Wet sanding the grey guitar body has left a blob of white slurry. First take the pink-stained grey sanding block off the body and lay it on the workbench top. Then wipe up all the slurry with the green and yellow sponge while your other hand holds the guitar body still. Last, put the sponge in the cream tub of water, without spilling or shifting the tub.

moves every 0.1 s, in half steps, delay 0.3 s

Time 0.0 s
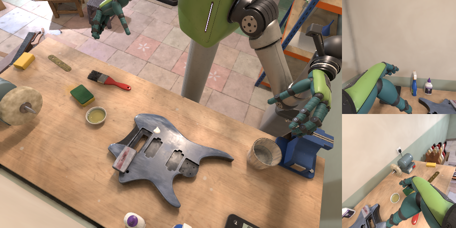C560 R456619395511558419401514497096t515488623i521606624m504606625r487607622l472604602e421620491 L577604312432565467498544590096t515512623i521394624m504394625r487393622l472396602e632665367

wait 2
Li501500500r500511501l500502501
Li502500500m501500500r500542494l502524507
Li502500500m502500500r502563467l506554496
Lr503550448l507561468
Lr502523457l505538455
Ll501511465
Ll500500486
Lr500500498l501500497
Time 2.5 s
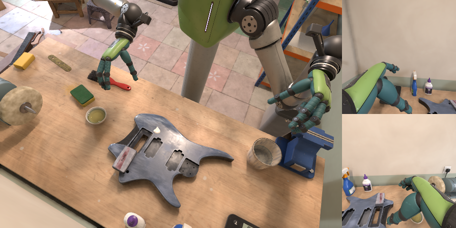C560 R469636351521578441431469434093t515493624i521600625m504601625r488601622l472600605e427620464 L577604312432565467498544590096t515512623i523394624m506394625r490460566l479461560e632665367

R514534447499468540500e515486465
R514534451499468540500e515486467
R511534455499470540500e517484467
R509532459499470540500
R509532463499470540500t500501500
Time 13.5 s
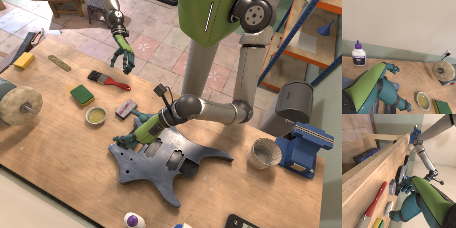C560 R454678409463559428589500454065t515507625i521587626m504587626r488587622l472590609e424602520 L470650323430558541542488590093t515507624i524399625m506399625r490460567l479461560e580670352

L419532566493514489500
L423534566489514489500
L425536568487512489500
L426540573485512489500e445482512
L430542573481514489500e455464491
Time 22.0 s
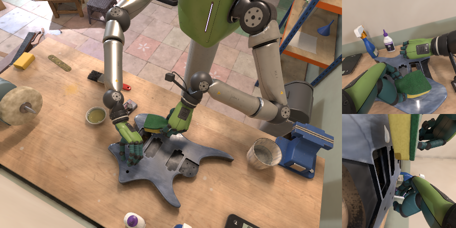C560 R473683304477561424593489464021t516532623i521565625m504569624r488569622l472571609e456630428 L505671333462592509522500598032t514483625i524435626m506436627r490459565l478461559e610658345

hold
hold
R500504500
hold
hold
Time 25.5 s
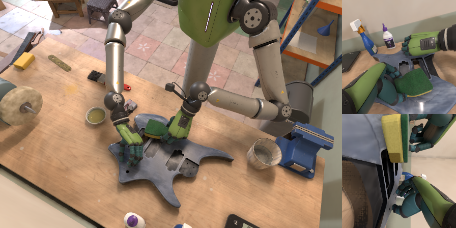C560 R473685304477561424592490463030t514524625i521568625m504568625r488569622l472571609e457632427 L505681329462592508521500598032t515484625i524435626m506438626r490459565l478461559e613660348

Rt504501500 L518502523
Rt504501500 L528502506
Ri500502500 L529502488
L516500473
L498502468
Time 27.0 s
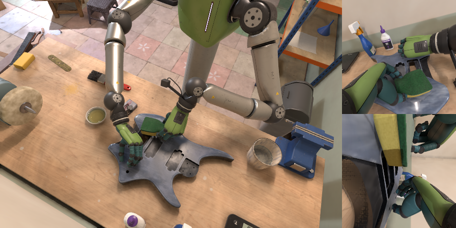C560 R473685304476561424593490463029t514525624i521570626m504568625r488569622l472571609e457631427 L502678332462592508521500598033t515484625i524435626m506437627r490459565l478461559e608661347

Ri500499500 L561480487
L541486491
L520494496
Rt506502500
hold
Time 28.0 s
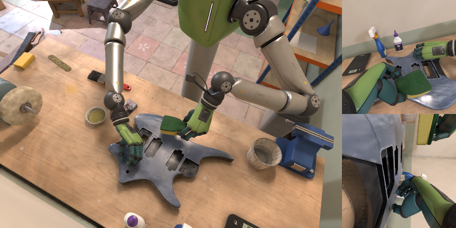C560 R473685304476561424593490463028t514525624i521568625m504568625r488569622l472571609e457631427 L521666328462592508521500598033t515484625i524435626m506436627r490459565l478461559e629644346

R498444506t498498500i500502500m500502500r500501500l500501500e473466510 L569472483495500465500
R496438522t495493500i500505500m500506500r500505500l500505500e458460525 L580470480491502459500
R493442542498500502500t495497500i500501500m500502500r500501500l500502500e445446538 L584468478491502457500
R488450557498500506500t497493500i500506500m500505500r500505500l500506500e440432548 L588468479491500455500
R487464565500498506500t498498500i500502500m500501500r500501500l500501500 L586474480491498455500
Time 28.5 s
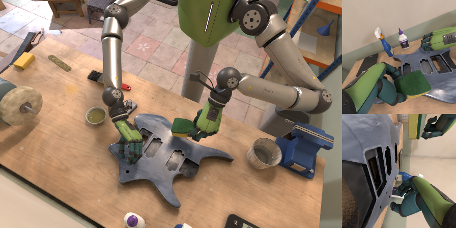C560 R472678305477561424592490463027t521526625i521569626m504569625r488570622l472571609e453626429 L533662325479598505521500598033t515484625i524435626m506436627r490459565l478461559e633633344

R485468569502498506500t499493500i500507500m500506500r500507500l500506500 L588478479491500455500
R485470571502500506500t499499500i500501500m500501500r500501500l500501500 L590480479491500455500
R487468571500500506500t500494500i500505500m500506500r500506500l500506500 L592484479491498455500
R485470567500500504500t500499500i500501500m500501500r500501500l500501500 L590490479491500455500
R485472561500500504500t500493500i500506500m500506500r500507500l500506500 L590492479491500455500
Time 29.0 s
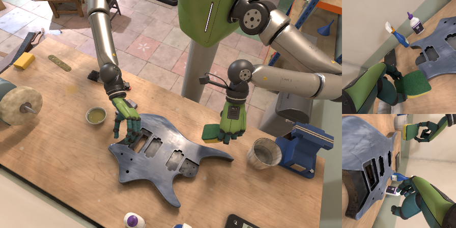C560 R469665320474559424593494463041t515519625i521575626m504575625r488575622l472577609e439608441 L558654319520598496521500598033t515484625i524435626m506436627r490459565l478461559e640613345

R488476551502500504500t500499500i500501500m500501500r500501500l500501500 L592494479489500455500
R491482539502500504500t500494500i500506500m500506500r500506500l500506500 L590498481489500455500
R494490526t500490500i500510500m500510500r500510500l501506500 L580498482493500459500
R497494512t500485500i500515500m500515500r500515500l501510498 L561498485494498469500
Rt500483499i500517499m500517499r500517500l500512495 L539498491496500480500
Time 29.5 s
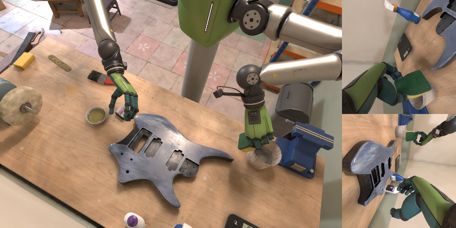C560 R465657339471558424593498463053t515513625i521581626m504581626r488581622l472583609e432589456 L588651312562577487520500598033t515484625i524435626m506436627r490459565l478461559e644584352

Rt500487499i500509500m500513500r500513500l500511495 L520500496497500490500
Ri500507499
Rm500503500l499506497
hold
L500504500
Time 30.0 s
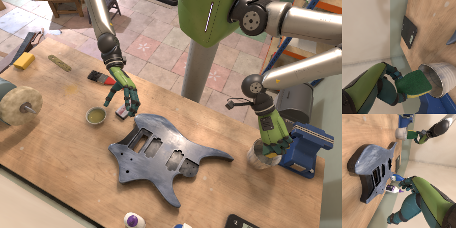C560 R464656342470558424593499463092t515493624i521601626m504601625r488602622l473597606e431588457 L601650309577562485519500598033t515484625i524435626m506436627r490459565l478461559e643578353

L504518500500500498500
L508534499
L506548498
L504554498
L502552500
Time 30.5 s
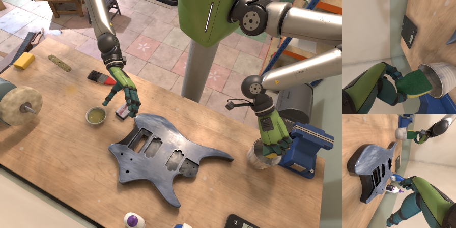C560 R464656342470558424593499463096t515491624i521603625m504604625r488604622l472601604e431588457 L601651309577562485519500598033t515484625i524435626m506436627r490459565l478461559e642579353

L502544500
L500536500
L500528500t500491499
L500516500t500496500i500497501m500496500
L500506500t500507500i500483501m500482500l501500501
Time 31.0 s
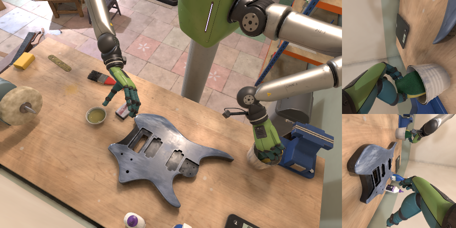C560 R464656342470558424593499463096t515491624i521603625m504604625r488604622l472601604e431588457 L602664309578561485519500598033t515484625i524435626m506436627r490459565l478461559e642589349

Lt501514499i499475499m500476499r500501501
Lt501513499i499479498m500478498l500500501
Lt500510499i499487498m500485498r500500501
Lt500503500i500496499m500495499
hold
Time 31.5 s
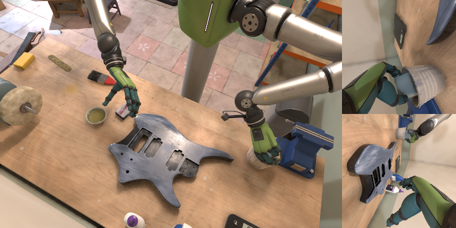C560 R464656342470558424593499463096t515491624i521603625m504604625r488604622l472601604e431588457 L602669309578561485519500598057t515491625i524419627m507419627r490460565l479461559e642593348

Lt500499500i500501500
hold
hold
L500486500t500501500
L500470500t500503500i500497500m500498500
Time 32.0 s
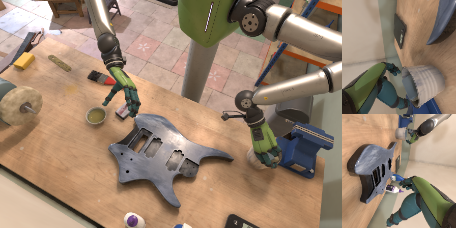C560 R464656342470558424593499463096t515491624i521603625m504604625r488604622l472601604e431588457 L602668309577561485519500598077t515499625i524407625m507407625r490460566l478461560e642593348

L494450498
L487434489500504500500t500502500m500497500
L472436474502512500500t500504500i500496500m500495500
L457442461502518500500t500503500i500497500m500497500
L451452454500520500500t500506500i500494500m500495500e496504496
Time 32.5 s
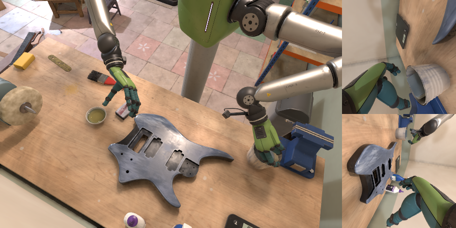C560 R464656342470558424593499463096t515491624i521603625m504604625r488604622l472601604e431588457 L602660308577561485519500598081t515502624i524405625m507405625r490460566l478461560e642585350

L453462456500520502500t500502500i500498500m500497500
L464474467500516502500t500503499i500497500m500496500
L478482478498510500500i500498500
L489490489498506500500
hold
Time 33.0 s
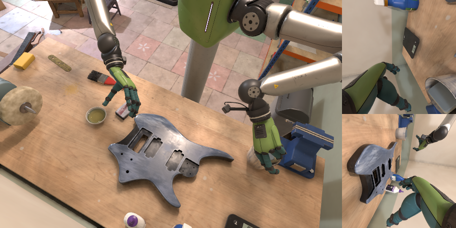C560 R464656342470558424593499463096t515491624i521603625m504604625r488604622l472601604e431588457 L591647298574562474534499594094t515508624i524399625m507399625r490460566l478461560e642585350

L500500500
hold
hold
hold
hold
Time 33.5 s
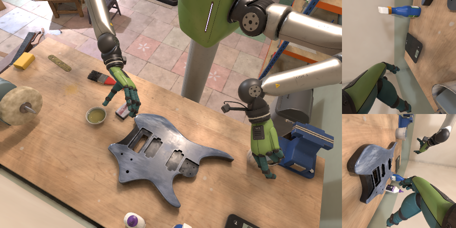C560 R464655342470558424593499463096t515491624i521603625m504604625r488604622l472601604e431588457 L588645295573562470539500592096t515509624i524397625m507397625r490460566l478461560e642587349

hold
hold
hold
hold
hold
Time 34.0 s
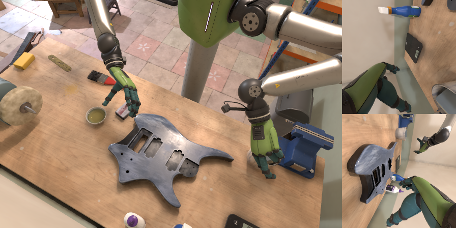C560 R464656342470558424593499463096t515491624i521603625m504604625r488604622l472601604e431588457 L588645295573562470539500592096t515509623i524397625m507397625r490460566l478461560e642587349

hold
hold
hold
hold
hold
